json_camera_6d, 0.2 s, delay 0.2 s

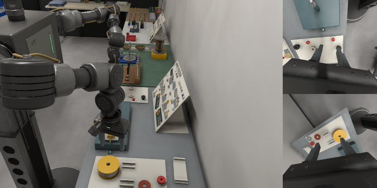R -106 187 793, -4 84 54, -95 -21 25, 66. L -174 -70 1400, -4 84 54, -94 -22 26, 44. Camera 1705, 4 -84 -54
{"right": {"position": [-0.106, 0.187, 0.793], "rotation": [-0.323, 0.504, -0.801, -0.945, -0.210, 0.249], "gripper": 0.066}, "left": {"position": [-0.174, -0.070, 1.400], "rotation": [-0.337, 0.500, -0.798, -0.940, -0.219, 0.260], "gripper": 0.044}}

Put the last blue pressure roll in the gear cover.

{"right": {"position": [-0.106, 0.187, 0.793], "rotation": [-0.325, 0.503, -0.801, -0.945, -0.211, 0.251], "gripper": 0.066}, "left": {"position": [-0.206, -0.101, 1.487], "rotation": [-0.489, 0.457, -0.743, -0.872, -0.294, 0.393], "gripper": 0.044}}
